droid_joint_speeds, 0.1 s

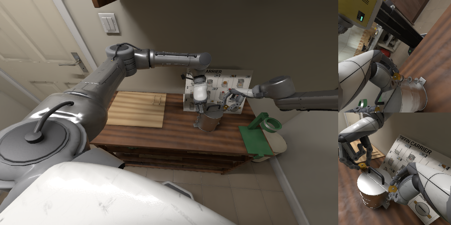R joints 97 49 -128 87 6 23 114, 660 -81 175, -26 22 -94, 63 77 0, 18, tips 16 32 134, 27 67 135, 6 66 135, -11 47 60. L joints 76 43 -72 92 126 -78 -113, 574 49 175, 9 -33 -94, 96 27 0, 20, tips 16 -32 134, 26 -67 135, 7 -68 135, -11 -47 60. Torso joints 726. Base. Head 25 51. Camera 127 32 658, 57 27 -78, 43 -90 0

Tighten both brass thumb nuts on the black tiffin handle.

[0.04, 0.12, -0.01, 0.38, 0.10, -0.66, 0.31, 0.96, 0.000, 0.000, 0.000, 0.000, 0.000, 0.000, 0.000, 0.000, 0.000, 0.000, 0.000, 0.000, 0.00, 0.00, 0.00, 0.00, 0.00, 0.00, 0.00, 0.95, 0.000, 0.000, 0.000, 0.000, 0.000, 0.000, 0.000, 0.000, 0.000, 0.000, 0.000, 0.000, 0.000, 0.000, 0.000, 0.00, 0.00, 0.00]
